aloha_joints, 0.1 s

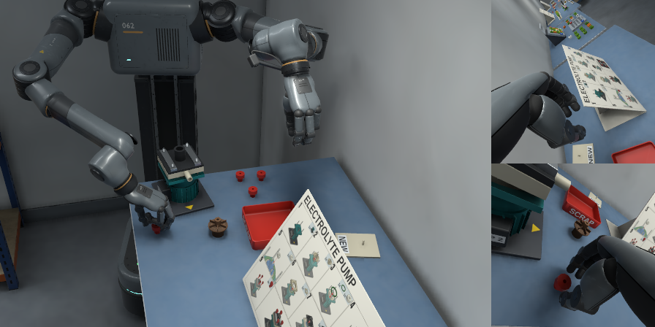R joints 70 33 -79 78 101 -44 -37, 594 44 42, -1 0 -100, 10 99 0, 33, tips 17 22 124, 26 71 125, 6 71 125, -13 40 66. L joints 57 74 -33 94 62 -86 47, 655 397 367, -1 0 -100, -94 -34 1, 24, tips 17 -26 124, 25 -67 124, 6 -67 124, -13 -41 66. Torso joints 684. Base. Camera 1760 263 1066, -82 1 -58, 0 100 2
[0.997, 1.296, -0.578, 1.649, 1.076, -1.501, 0.815, 0.25, 0.017, -0.026, 0.124, 0.025, -0.067, 0.124, 0.006, -0.067, 0.124, -0.013, -0.041, 0.066, 1.216, 0.578, -1.371, 1.361, 1.756, -0.772, -0.639, 0.34, 0.017, 0.022, 0.124, 0.026, 0.071, 0.125, 0.006, 0.071, 0.125, -0.013, 0.040, 0.066, 0.684, 0.000, 0.000, 0.000]

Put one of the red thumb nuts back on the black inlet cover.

[0.997, 1.296, -0.579, 1.647, 1.076, -1.501, 0.814, 0.25, 0.017, -0.026, 0.124, 0.026, -0.067, 0.124, 0.006, -0.067, 0.124, -0.013, -0.041, 0.066, 1.199, 0.581, -1.384, 1.382, 1.735, -0.751, -0.625, 0.26, 0.017, 0.026, 0.124, 0.026, 0.066, 0.125, 0.006, 0.066, 0.125, -0.013, 0.040, 0.067, 0.684, 0.000, 0.000, 0.000]
